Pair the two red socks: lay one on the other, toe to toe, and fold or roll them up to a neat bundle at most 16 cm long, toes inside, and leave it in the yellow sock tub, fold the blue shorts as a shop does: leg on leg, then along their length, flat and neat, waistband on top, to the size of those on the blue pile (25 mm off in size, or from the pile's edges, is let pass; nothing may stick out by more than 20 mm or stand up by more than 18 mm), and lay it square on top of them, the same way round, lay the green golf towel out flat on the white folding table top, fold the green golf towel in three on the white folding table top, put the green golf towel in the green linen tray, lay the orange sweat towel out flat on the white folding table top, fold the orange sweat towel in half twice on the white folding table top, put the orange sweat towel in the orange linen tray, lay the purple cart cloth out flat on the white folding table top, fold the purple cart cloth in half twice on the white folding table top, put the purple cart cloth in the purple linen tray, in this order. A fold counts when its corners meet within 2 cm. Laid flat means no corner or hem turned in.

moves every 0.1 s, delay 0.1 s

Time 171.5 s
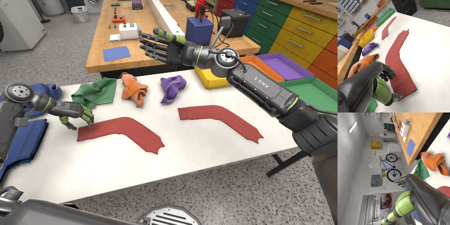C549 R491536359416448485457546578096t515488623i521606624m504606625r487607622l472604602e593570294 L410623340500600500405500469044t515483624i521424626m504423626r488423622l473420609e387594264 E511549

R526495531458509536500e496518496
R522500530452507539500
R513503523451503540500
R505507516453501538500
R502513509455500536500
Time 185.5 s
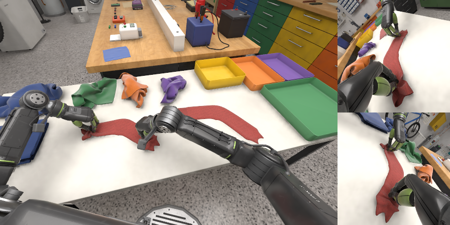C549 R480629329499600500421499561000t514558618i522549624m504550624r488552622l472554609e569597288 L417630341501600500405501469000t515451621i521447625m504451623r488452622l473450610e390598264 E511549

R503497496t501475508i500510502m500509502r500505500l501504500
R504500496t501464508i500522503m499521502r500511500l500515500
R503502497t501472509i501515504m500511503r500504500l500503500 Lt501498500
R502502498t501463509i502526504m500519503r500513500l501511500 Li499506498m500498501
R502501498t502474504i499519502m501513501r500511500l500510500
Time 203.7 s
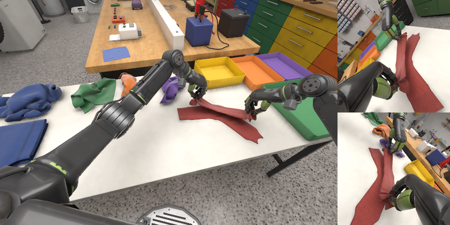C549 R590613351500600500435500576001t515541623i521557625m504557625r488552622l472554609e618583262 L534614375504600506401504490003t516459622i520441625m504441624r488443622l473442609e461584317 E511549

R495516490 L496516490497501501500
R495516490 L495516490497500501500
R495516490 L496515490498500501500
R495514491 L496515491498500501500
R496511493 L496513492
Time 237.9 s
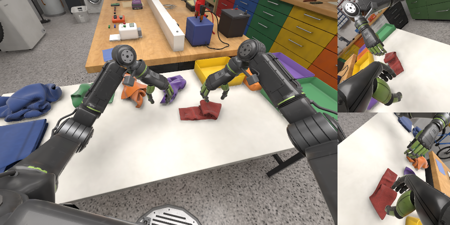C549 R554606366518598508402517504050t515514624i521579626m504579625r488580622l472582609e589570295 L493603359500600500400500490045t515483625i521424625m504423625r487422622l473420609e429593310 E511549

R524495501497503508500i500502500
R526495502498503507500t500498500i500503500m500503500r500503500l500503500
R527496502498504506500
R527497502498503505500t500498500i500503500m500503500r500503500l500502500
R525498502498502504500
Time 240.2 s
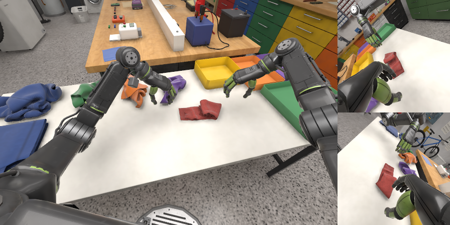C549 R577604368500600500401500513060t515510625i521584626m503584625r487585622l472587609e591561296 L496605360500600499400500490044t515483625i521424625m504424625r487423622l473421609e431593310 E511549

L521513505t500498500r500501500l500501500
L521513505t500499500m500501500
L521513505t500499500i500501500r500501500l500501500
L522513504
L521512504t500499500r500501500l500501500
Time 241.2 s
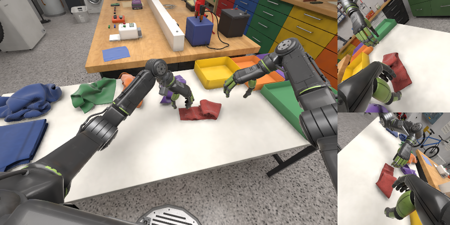C549 R577604368500600500401500513060t515510625i521584626m503584625r487585622l472587609e590561296 L517619366499600500400499490040t515480625i521425625m504426625r487425622l472423609e447594312 E511549

L500500499
hold
hold
L494493497500499499500t500501500m500499500
L488486494500498499500t500502500i500499500m500498500r500498500l500498500
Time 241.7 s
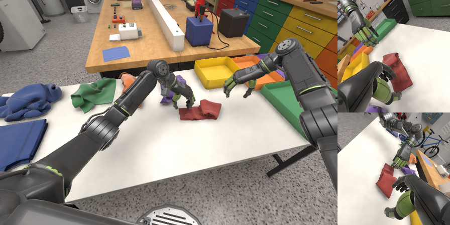C549 R577604368500600500401500513060t515510625i521584626m503584625r487585622l472587609e590561296 L518620366499600500400499490040t515480625i521425625m504426625r487425622l472423609e448594312 E511549

L482480491500496500500
L477476489500495500500t500502500i500498500m500498500l500498500
L472476486500494499500t500502500
L470478484499493499500i500498500m500499500r500499500l500499500
L468480484499493500500m500499500l500499500
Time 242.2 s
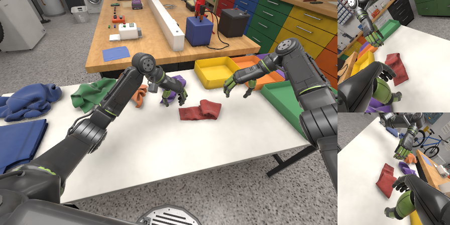C549 R577604368500600500401500513060t515510625i521584626m503584625r487585622l472587609e591561296 L506608360501600501402501481045t515483625i521423625m504423625r487423622l472421609e438595310 E511549

L468482484500492501500t500501500m500499500r500498500l500498500
L467482484500492500500t500501500i500499500l500499500
L466482483499492500500t500502500m500499500l500499500
L466484483499491500500
L465486483499491500500i500499500m500499500l500499500
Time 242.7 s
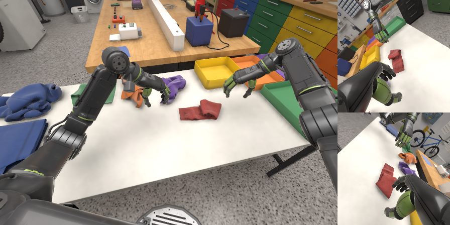C549 R577604368500600500401500513060t515510625i521584626m503584625r487585622l472587609e591561296 L488599351501600501406501466048t515485625i521422625m504422625r487421622l472419609e423596305 E511549

L464486482500491501500
L463487481500490501500
L462489481499489500500e467494479
L463491481499490500500r500499500e463488476
L466493483500491500500
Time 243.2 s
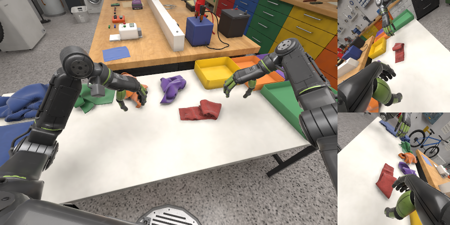C549 R577604368500600500401500513060t515510625i521584626m503584625r487585622l472587609e591561296 L468593342501600501414501449049t515485625i521421625m504421625r487421622l472419609e407595295 E511549

L471496485500492500500
L480498489499494501500
L487498493499496501500
L494499496
hold
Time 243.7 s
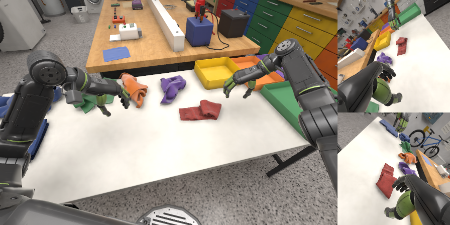C549 R577604368500600500401500513060t515510625i521584626m503584625r487585622l472587609e591561296 L456592336500600500421500439049t515485625i521421625m504421625r487420622l472419609e394592284 E511549

hold
hold
hold
hold
L501499499
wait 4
R500499497 B500499501
B501498502
R501499496 B501497502
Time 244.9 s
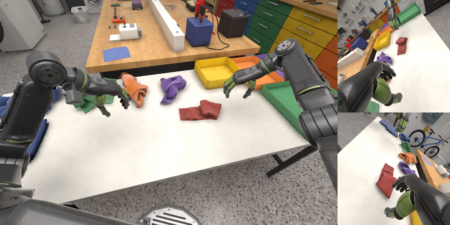C549 R577604368500600500401500513060t515510625i521584626m503584625r487585622l472587609e591562296 L456592336500600500421500439049t515485625i521421625m504421625r487420622l472419609e394592284 E511549

R501499496500501500500 B501497503
R500499495 B502496504
R499499495500501501500 B502495505
R499499495500501501500 L501499499 B502494506
R500499494500502500500 B503493506
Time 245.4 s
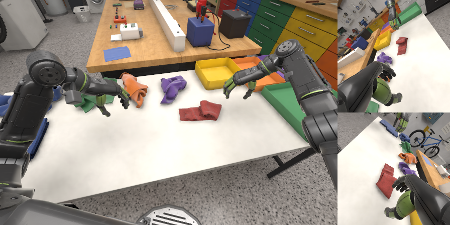C549 R576604367500600500401500514060t515510625i521584626m503584625r487585622l472587609e594564294 L456592336500600500421500439049t515485625i521421625m504421625r487420622l472419609e394592284 E511549

R500499493 B503492507
R500499493500501500500 B503491508
R499499492500502500500 B504491509
R498499492500502500500 B504490509
R499499492500502501500 B504490510
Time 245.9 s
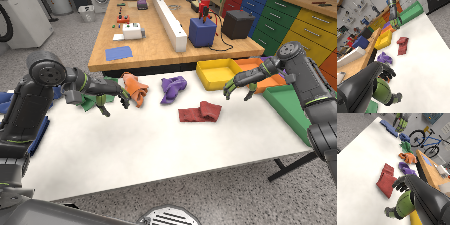C549 R576604364500600500401500517060t515510625i521584626m503584625r488585622l472587609e598569291 L456592336500600500421500439049t515485625i521421625m504421625r487420622l472419609e394592284 E511549

R499499491500502501500 B504489511
R498499491500502500500 B505488511
R498500491500502500500 B505487511
R499499491500503500500 B505487512
R498499490500503500500e510504491 B505487513
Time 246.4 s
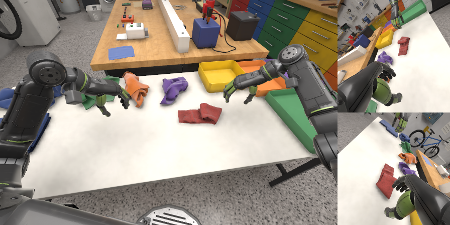C549 R575604360500600500402500521060t515510625i521584626m503584625r487585622l472587609e602573286 L456592336500600500421500439049t515485625i521421625m504421625r487420622l472419609e394592284 E511549

R497498489500502500500 B505486513
R497499489500503500500 B506486513
R497499490500503501500 B506486514
R498500490500503501500 B506485515
R497500489500503500500 B506484515
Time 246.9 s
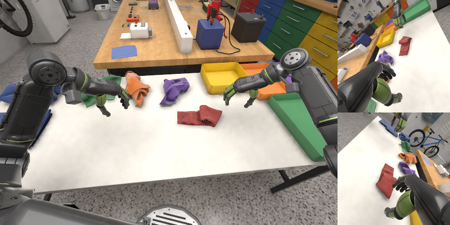C549 R573604355500600500404500526060t515510625i521584626m503584625r487585622l472587609e607576281 L456592336500600500421500439049t515485625i521421625m504421625r487420622l472419609e394592285 E511549

R497499489500503500500 B506484514
R497499489500503500500 B506484514
R496499489500503500500 B506484515
R496499489500503500500 B506485515
R496499489500503501500 B506485515
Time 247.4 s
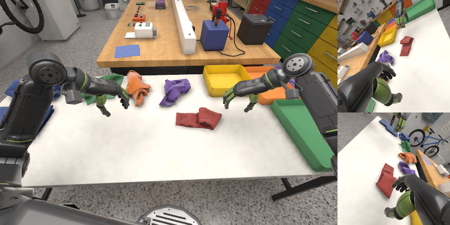C549 R571604349500600500405500532060t515510625i521584626m503584625r488585622l472587609e611579276 L456592336500600500421500439049t515485625i521421625m504421625r487420622l472419609e394592285 E511549

R496498489500503501500 B506484515
R495499489500502500500 B506484515
R496499489500503500500 B507484515
R496499490500503500500 B507484515
R496500491500503500500 B506484515
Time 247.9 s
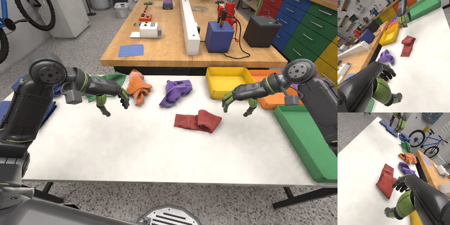C549 R569604344500600501407500537060t515510625i521584626m503584625r488585622l472587609e614581272 L456592336500600500421500439049t515485625i521421625m504421625r487420622l472419609e394592285 E511549

R496499490500503500500 B505485515
R495499489500503500500 B506485514
R495499490500502500500 B506486513
R496499492500502500500 B505486513
R495499492500503500500 B505486513
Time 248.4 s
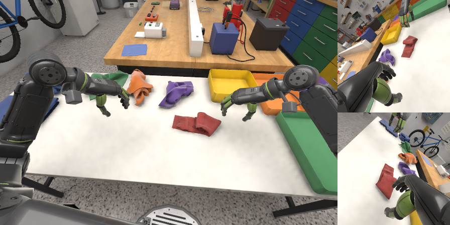C549 R566604339500600501409500542060t515510625i521584626m503584625r488585622l472587609e616582268 L456591336500600500421500439049t515485625i521421625m504421625r487420622l472419609e394592285 E511549

R495499490 B505487513
R496499491500502500500 B505487512
R496499492500503500500 B505488511
R496499493 B505488511
R496499493500502501500 B504489511
